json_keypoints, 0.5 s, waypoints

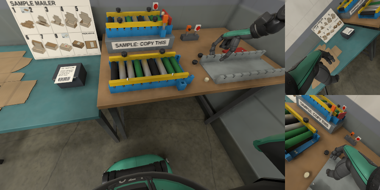R 533 -464 951, -7 14 -99, 97 24 -3, 40, tips 15 19 124, 24 74 125, 6 74 125, -10 41 66, -21 39 59. L 274 559 1063, 1 0 -100, -98 19 -1, 46, tips 15 -16 124, 24 -78 126, 7 -77 125, -10 -40 66, -22 -39 59. Base. Head -10 45. Camera 153 -14 1240, 56 -12 -82, -17 -98 3
{"right": {"points": [540.8, -480.3, 1069.8, 503.4, -471.1, 952.2, 562.0, -456.9, 950.2], "thumb": [15.0, 18.8, 124.4], "index": [24.3, 73.8, 125.4], "middle": [5.8, 74.4, 124.7], "ring": [-10.3, 40.6, 65.6], "little": [-21.5, 38.7, 59.2]}, "left": {"points": [272.5, 559.2, 1182.9, 241.1, 565.4, 1062.6, 306.0, 552.6, 1063.2], "thumb": [15.2, -16.3, 124.3], "index": [24.4, -77.7, 125.8], "middle": [6.5, -77.0, 125.1], "ring": [-9.7, -40.0, 66.0], "little": [-21.6, -38.7, 59.3]}, "base": [0.0, 0.0, 0.000], "head": [-0.174, 0.784]}

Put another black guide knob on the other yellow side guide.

{"right": {"points": [579.8, -445.8, 1059.0, 547.7, -450.7, 939.6, 600.7, -421.4, 939.5], "thumb": [15.0, 18.5, 124.5], "index": [24.3, 74.0, 125.5], "middle": [5.8, 74.5, 124.7], "little": [-20.9, 38.3, 57.8]}, "left": {"points": [272.6, 559.8, 1182.2, 241.4, 566.1, 1061.9, 305.9, 553.0, 1062.5], "thumb": [15.4, -16.9, 124.3], "index": [24.4, -77.8, 125.8], "middle": [6.5, -76.9, 125.1], "ring": [-9.7, -40.0, 65.9], "little": [-21.3, -38.8, 58.6]}, "base": [-0.2, 0.3, 0.000], "head": [-0.177, 0.784]}
